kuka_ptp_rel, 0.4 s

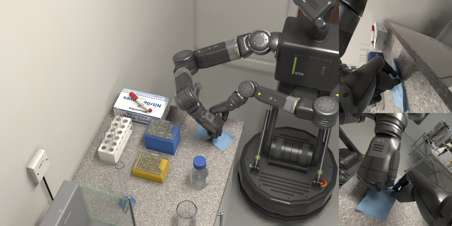R joints 56 65 -35 97 109 -92 -61, 428 -323 36, 0 0 -100, 1 100 0, 0, tips 15 39 125, 17 53 126, 6 43 72, -10 40 64, -21 39 57. L joints 93 -22 -94 82 46 -60 15, 379 -321 16, 55 1 -84, 0 100 1, 0, tips 15 -39 125, 16 -53 126, 7 -45 63, -10 -43 56, -22 -42 51. Torso joints 219. Camera 1657 -26 1650, -61 -24 -76, -32 95 -4

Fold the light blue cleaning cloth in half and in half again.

R: PTP_REL {A1 1.77, A2 -0.88, A3 -0.83, A4 -0.46, A5 -0.91, A6 -1.80, A7 2.00}
R: SET_thumb({thumb_x 0.9, thumb_y 6.7, thumb_z -3.5})
R: SET_index({index_x 2.0, index_y -5.5, index_z -3.1})
R: SET_middle({middle_x 0.0, middle_y 0.1, middle_z -4.6})
R: SET_ring({ring_x 0.1, ring_y 0.0, ring_z -4.5})
R: SET_little({little_x -0.4, little_y 0.8, little_z -3.3})
L: PTP_REL {A1 -0.17, A2 0.56, A3 1.27, A4 -0.35, A5 1.65, A6 0.75, A7 -0.83}
L: SET_thumb({thumb_x 1.1, thumb_y -6.1, thumb_z -3.3})
L: SET_index({index_x 2.0, index_y 6.3, index_z -3.3})
